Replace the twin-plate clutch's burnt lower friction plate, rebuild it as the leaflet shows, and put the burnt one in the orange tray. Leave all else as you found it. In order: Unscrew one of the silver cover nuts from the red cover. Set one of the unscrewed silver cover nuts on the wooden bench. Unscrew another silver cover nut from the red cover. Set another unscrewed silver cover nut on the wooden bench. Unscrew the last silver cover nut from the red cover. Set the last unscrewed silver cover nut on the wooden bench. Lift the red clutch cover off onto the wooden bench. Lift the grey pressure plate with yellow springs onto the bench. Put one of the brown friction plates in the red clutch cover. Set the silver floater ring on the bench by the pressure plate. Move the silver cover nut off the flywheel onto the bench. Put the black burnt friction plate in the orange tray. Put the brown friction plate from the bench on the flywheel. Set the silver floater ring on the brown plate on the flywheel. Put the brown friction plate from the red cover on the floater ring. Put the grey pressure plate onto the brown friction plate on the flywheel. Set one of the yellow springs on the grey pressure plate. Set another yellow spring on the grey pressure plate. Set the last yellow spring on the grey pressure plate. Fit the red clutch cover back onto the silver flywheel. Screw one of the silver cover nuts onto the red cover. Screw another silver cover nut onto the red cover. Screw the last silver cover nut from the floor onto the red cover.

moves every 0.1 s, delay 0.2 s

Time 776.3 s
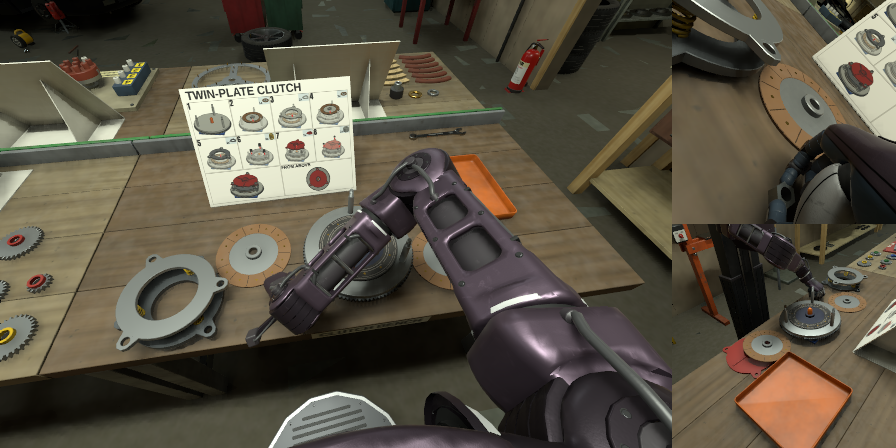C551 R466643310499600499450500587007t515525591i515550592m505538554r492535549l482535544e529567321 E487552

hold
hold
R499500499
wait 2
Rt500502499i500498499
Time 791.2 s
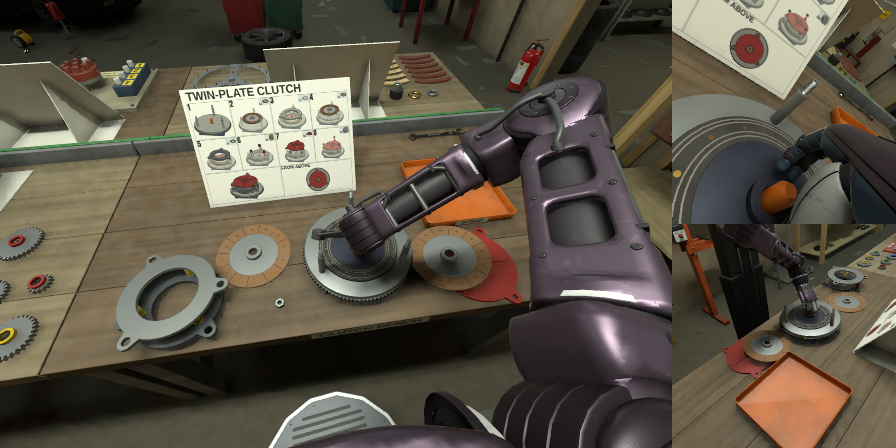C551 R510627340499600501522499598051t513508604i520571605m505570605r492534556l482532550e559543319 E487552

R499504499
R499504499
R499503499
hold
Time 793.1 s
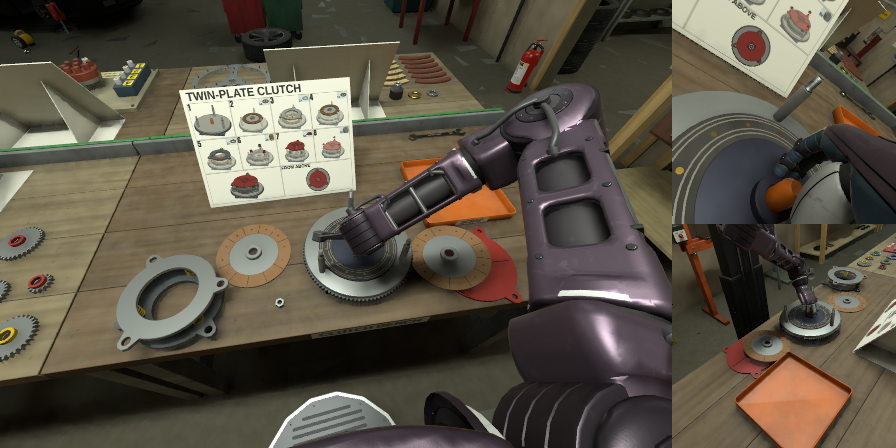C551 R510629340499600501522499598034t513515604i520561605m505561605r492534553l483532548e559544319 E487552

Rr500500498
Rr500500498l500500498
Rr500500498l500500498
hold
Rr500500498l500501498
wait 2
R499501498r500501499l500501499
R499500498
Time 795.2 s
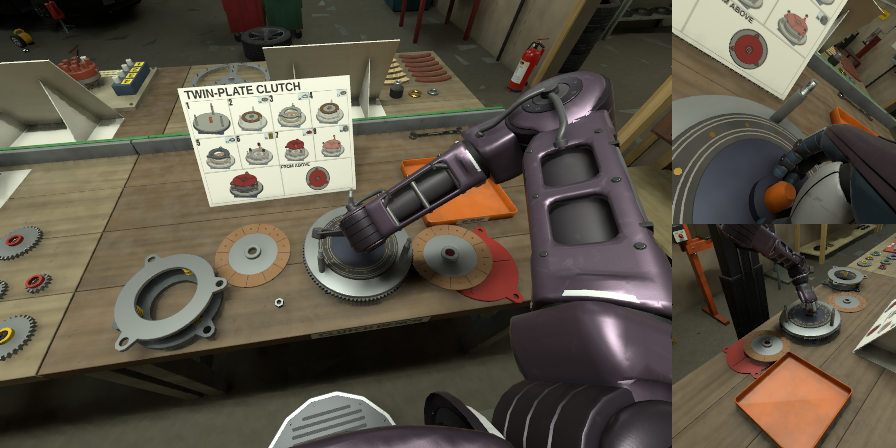C551 R510626339499600501522499598033t513515604i520561605m505560605r491535547l482535542e558541318 E487552

R499496499
R499495499
R499494498
R499494499
R499493499
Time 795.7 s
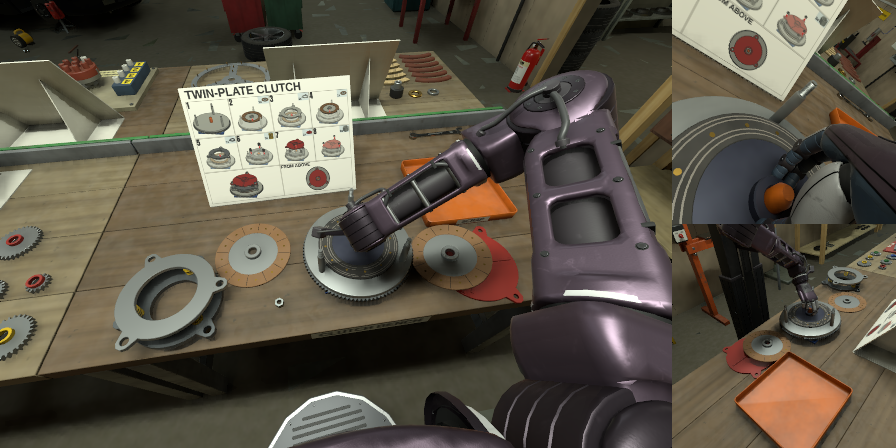C551 R510625340499600501522499598033t513515604i520561605m505560605r491535547l482535542e559541318 E487552

R499492498
R499492498t501514496i500492499m500492499r500501499
R499492499i500492498
R500492499t501512496i499492498m500492498
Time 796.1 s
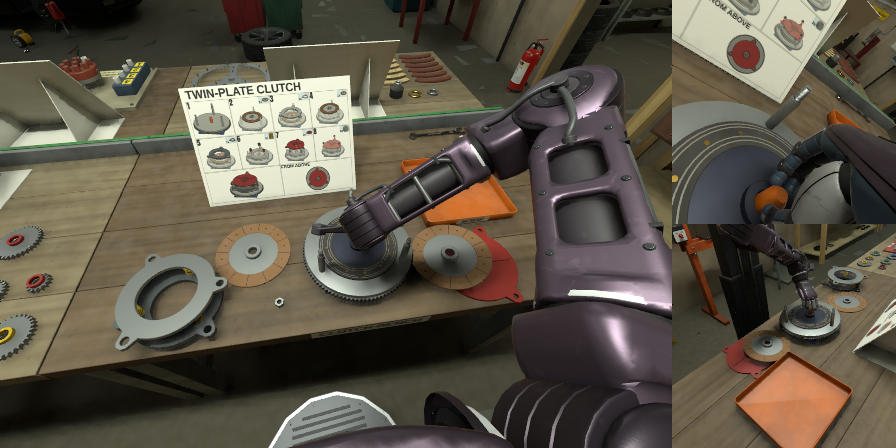C551 R510623340499600501522499598014t513526603i519553604m505552603r491535547l482535542e559539318 E487552

R500492499t501511497i499493498m499489496
R500493499t500504499i500497500m500495499
R499494499t500499501i500499501r500500501l500500501
R499494499t500501500i500497500m500500501r500499502l500499502
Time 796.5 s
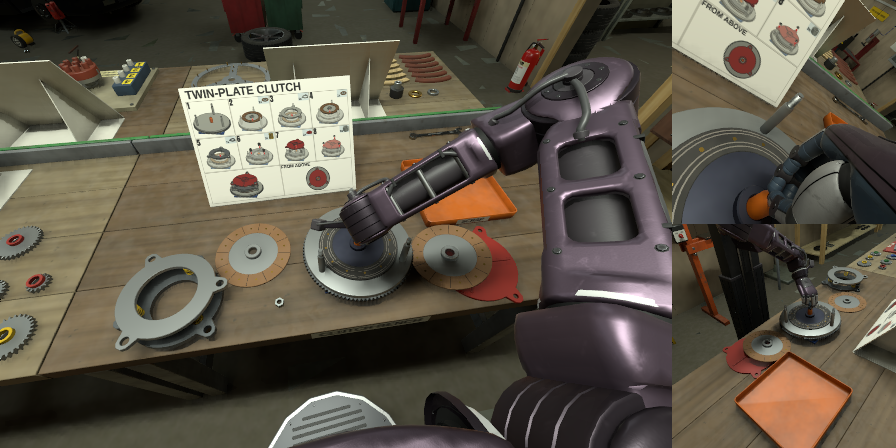C551 R510619340499600501522499598000t514537600i519545603m505543601r491536547l482535542e561537318 E487552

R499494499t499495504i501501502m500501503r500498509l501498508
R499495499t499496504i501500502m500500503l501498507
R499497499t499498503i501498501m500499502
R499498499t500503500i500496500m500497500
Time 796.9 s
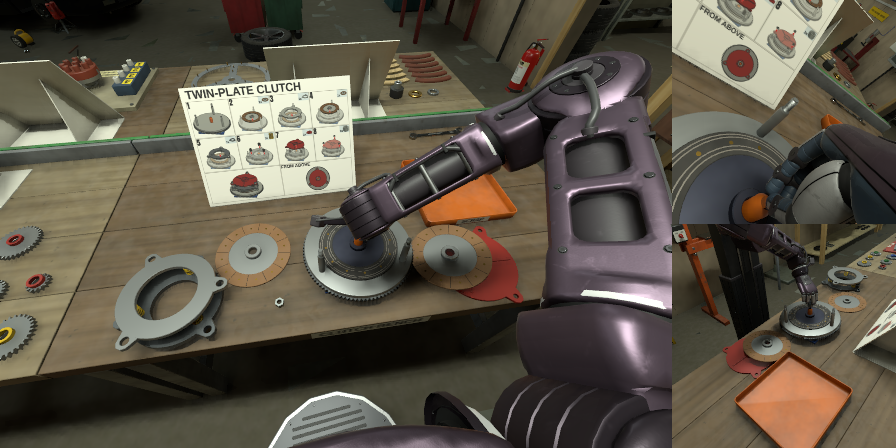C551 R510617340499600501522499598000t513533603i520545605m505545604r491534552l482533547e561536317 E487552

Rt500504500i500498500m500499500e499496500
Rt501510497i498496498m500496498r500500499l500500499
Rt502517493i497492496m499492496r500500497l500500498
Rt502520491i497490496m499490495
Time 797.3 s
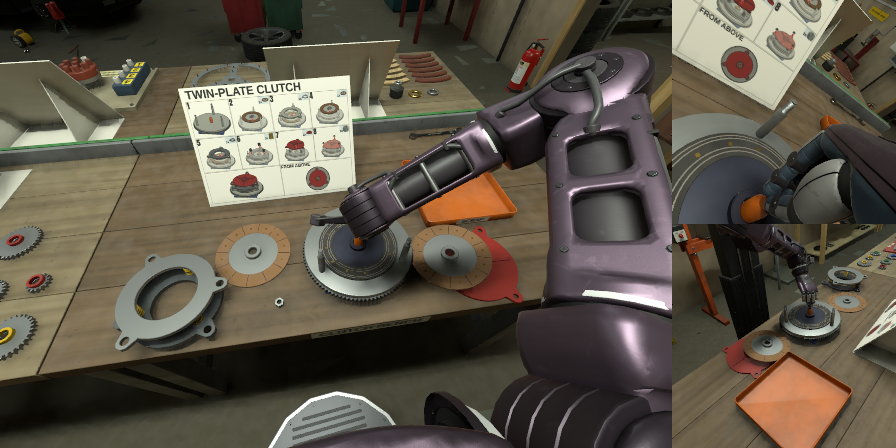C551 R510617340499600501522499598000t513535604i520543605m505543605r491534555l482533550e561535317 E487552

Ri498490496r500500498l501500498
R500500499t502513494i499493497m501495497
R499502499t501495500i501506500m502509501r500500501l500500501
R499505499t500475502i501520501m502525503r500500502
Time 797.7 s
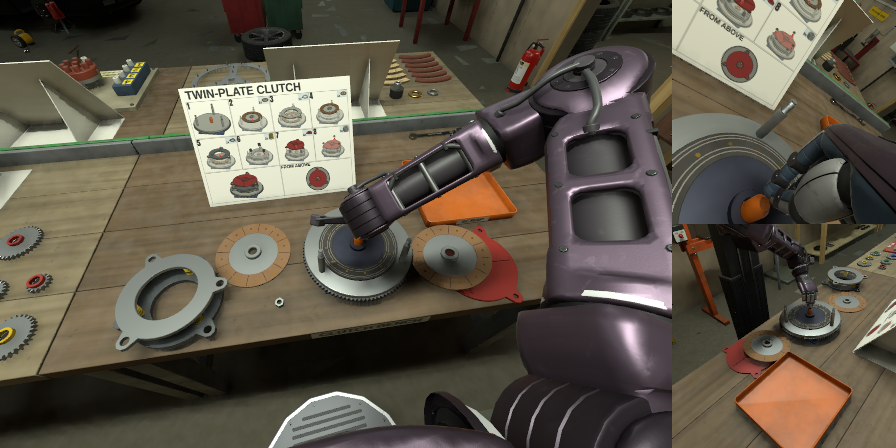C551 R510617340499600501522499598000t512541603i520543605m503538603r491534553l483533548e561535317 E487552

R499508499t499469502i500524500m500528502
R500511499i500520500m501522501r500500502l500500501
R500512499i499510499l500500501
R499513499
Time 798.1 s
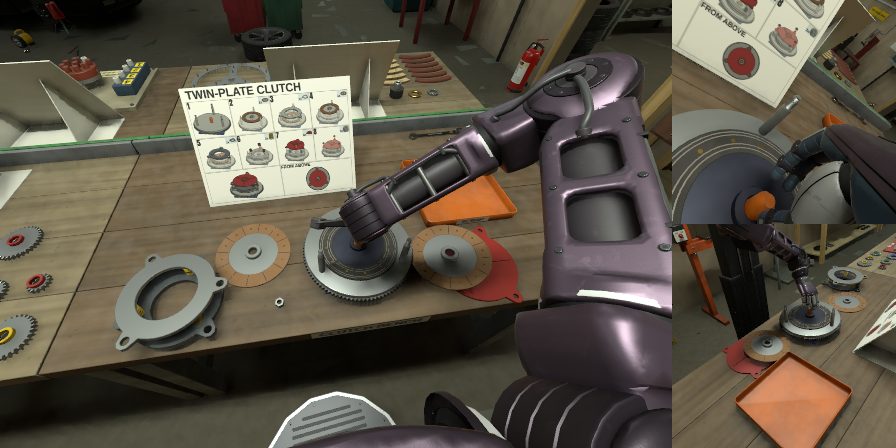C551 R510620340499600501522499598040t512513605i521566606m505565605r491534555l482533549e560537318 E487552

R499513499
R499512499
R499509499
R499507499
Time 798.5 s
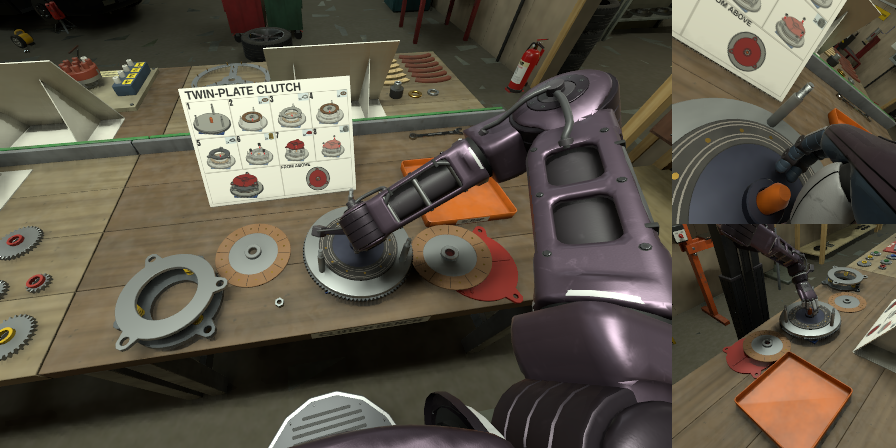C551 R510626340499600501522499598048t512509604i520569605m505569605r491534556l482533550e559541319 E487552

R499505499
R499503500
R499503499e498499501
hold
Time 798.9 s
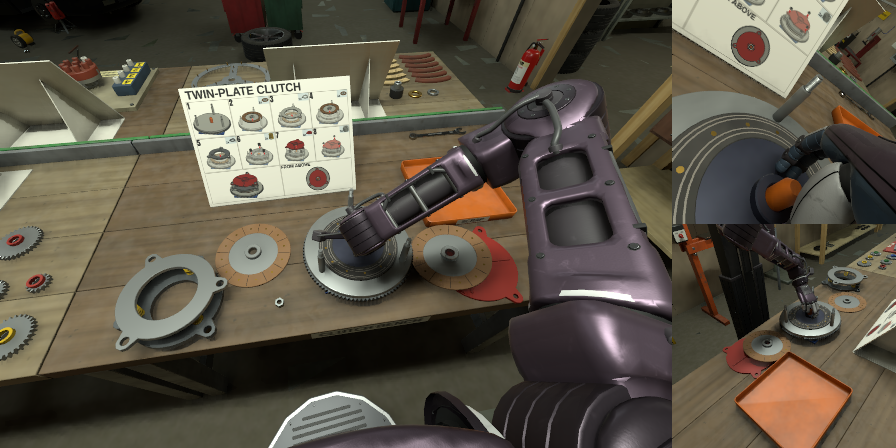C551 R510628340499600501522499598048t512509604i520569605m505569605r491534556l482533550e559543319 E487552

Rt501501500
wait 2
Rt501506500i500495500m500495500
hold
Ri500495500m500495500
